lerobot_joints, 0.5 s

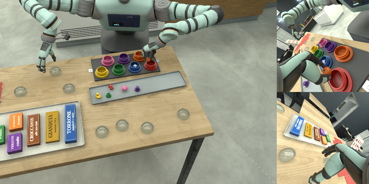R joints 135 94 -97 111 -130 94 -137, 595 -340 931, 0 0 -100, 90 -43 0, 71, tips 13 -3 105, 18 81 106, 4 81 105. L joints 114 89 -77 127 138 -62 -8, 457 141 872, 1 0 -100, -12 99 0, 11, tips 12 -22 104, 13 -55 105, 6 -37 57. Torso joints 72. Base. Camera 1514 69 1822, -65 2 -76, -1 100 3
{"right_j1.pos": 135.0, "right_j2.pos": 94.2, "right_j3.pos": -96.8, "right_j4.pos": 110.9, "right_j5.pos": -130.3, "right_j6.pos": 94.0, "right_j7.pos": -137.2, "right_grip.pos": 88, "right_thumb_x.pos": 13.0, "right_thumb_y.pos": -2.8, "right_thumb_z.pos": 104.7, "right_index_x.pos": 18.0, "right_index_y.pos": 81.3, "right_index_z.pos": 105.8, "right_middle_x.pos": 3.5, "right_middle_y.pos": 80.9, "right_middle_z.pos": 105.2, "left_j1.pos": 114.3, "left_j2.pos": 89.3, "left_j3.pos": -77.3, "left_j4.pos": 127.3, "left_j5.pos": 137.9, "left_j6.pos": -61.7, "left_j7.pos": -8.4, "left_grip.pos": 14, "left_thumb_x.pos": 12.3, "left_thumb_y.pos": -22.0, "left_thumb_z.pos": 104.3, "left_index_x.pos": 13.4, "left_index_y.pos": -55.1, "left_index_z.pos": 105.3, "left_middle_x.pos": 5.6, "left_middle_y.pos": -36.7, "left_middle_z.pos": 56.6, "t1.pos": 71.9, "forward.pos": 0.0, "left.pos": 0.0, "turn_left.pos": 0.0}

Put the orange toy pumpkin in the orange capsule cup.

{"right_j1.pos": 134.8, "right_j2.pos": 94.1, "right_j3.pos": -96.9, "right_j4.pos": 110.9, "right_j5.pos": -130.4, "right_j6.pos": 93.8, "right_j7.pos": -137.0, "right_grip.pos": 88, "right_thumb_x.pos": 13.1, "right_thumb_y.pos": -2.8, "right_thumb_z.pos": 104.7, "right_index_x.pos": 18.0, "right_index_y.pos": 81.5, "right_index_z.pos": 105.7, "right_middle_x.pos": 3.6, "right_middle_y.pos": 81.1, "right_middle_z.pos": 105.2, "left_j1.pos": 116.4, "left_j2.pos": 84.4, "left_j3.pos": -76.5, "left_j4.pos": 137.7, "left_j5.pos": 135.5, "left_j6.pos": -58.0, "left_j7.pos": -5.2, "left_grip.pos": 0, "left_thumb_x.pos": 14.3, "left_thumb_y.pos": -27.0, "left_thumb_z.pos": 103.3, "left_index_x.pos": 13.9, "left_index_y.pos": -50.6, "left_index_z.pos": 104.3, "left_middle_x.pos": 5.6, "left_middle_y.pos": -36.7, "left_middle_z.pos": 57.3, "t1.pos": 72.7, "forward.pos": 0.0, "left.pos": 0.0, "turn_left.pos": 0.0}
